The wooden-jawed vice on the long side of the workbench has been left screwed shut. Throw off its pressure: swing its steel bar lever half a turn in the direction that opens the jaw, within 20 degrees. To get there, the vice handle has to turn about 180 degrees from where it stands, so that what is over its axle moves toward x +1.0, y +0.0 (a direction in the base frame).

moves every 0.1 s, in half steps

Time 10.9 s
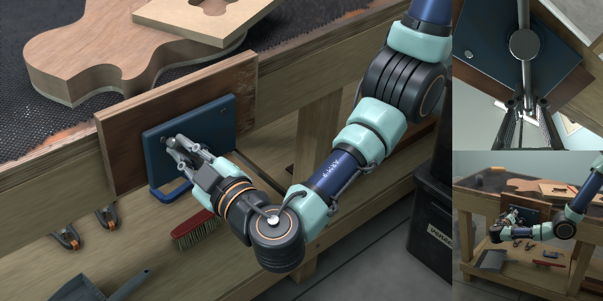C540 R485637415440500580437562453010e569611422

R498502504498500498540
R500502502498500498540
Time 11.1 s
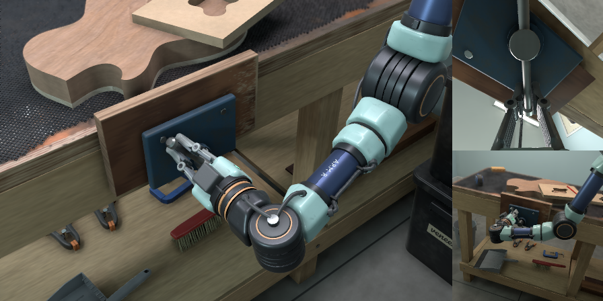C540 R485637416440500580438562452015e569611422

R504500496498500500540
R511500484500500500540
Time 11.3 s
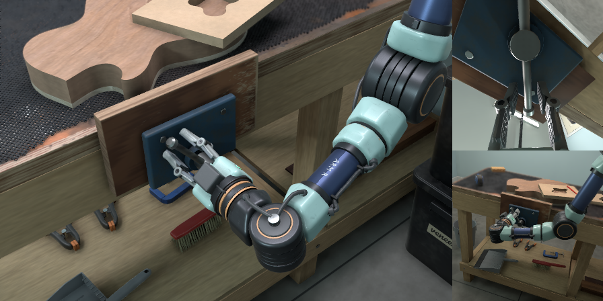C540 R485637415440501580437562452039e569611422

R521500473500500500540
R529500463500500500540
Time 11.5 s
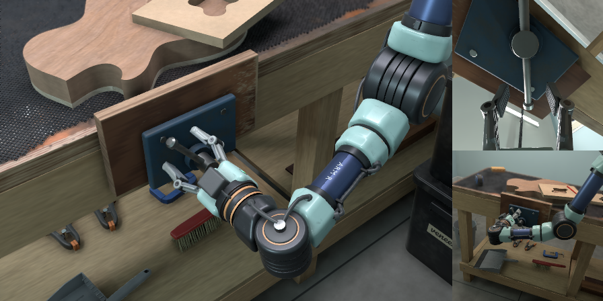C540 R487637413440500580438562452060e569611421

R534500455500500500537
R534500455
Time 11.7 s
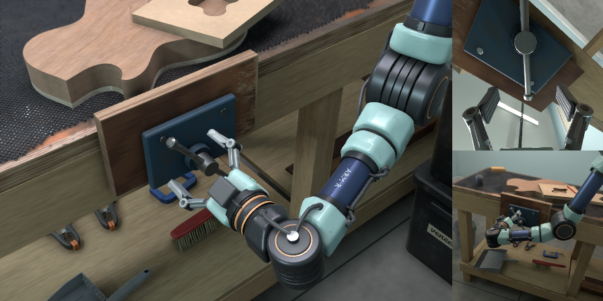C540 R491637407439500580438562452094e570611419

R527500463
R521498473
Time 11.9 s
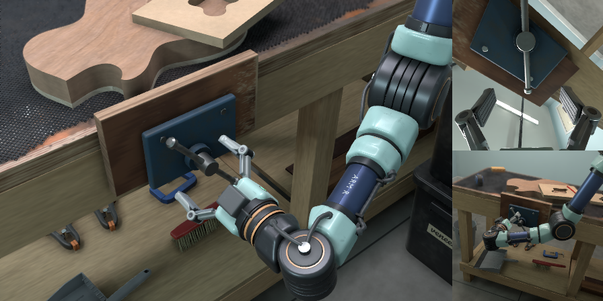C540 R494637403439500580438562452096e570610417

R510498486
R504500496
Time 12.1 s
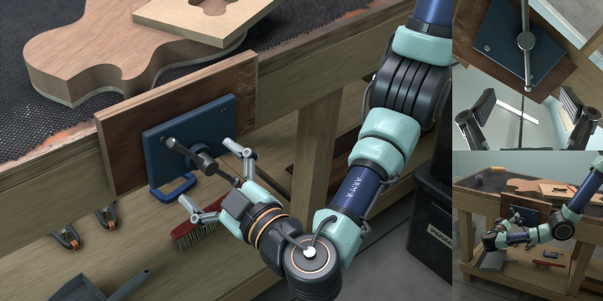C540 R495637402440500580438562452096e570610416

hold
hold
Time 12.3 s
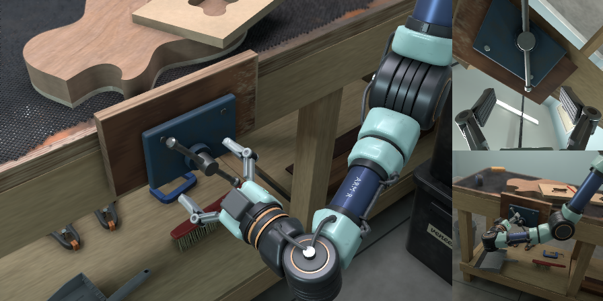C540 R495637402440500580438562452096e570610416

hold
hold
